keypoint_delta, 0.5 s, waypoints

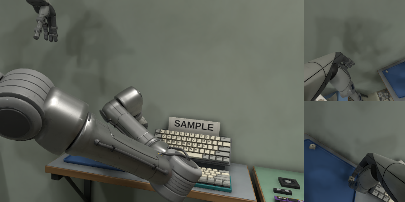R -46 364 1029, 0 100 1, 32 -1 95, 4, tips 16 36 134, 17 64 135, 7 47 76, -11 44 68. L -375 -33 1005, 0 100 0, -5 0 -100, 104, tips 9 10 133, 25 -112 135, 6 -113 135, -11 -113 131. Base. Camera 407, 1 17 99, 100 -6 0

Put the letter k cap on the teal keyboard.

R519480392500500503497501494t500503499i500497499m500500500r500500500 L500499498501500500501500500 B500500500
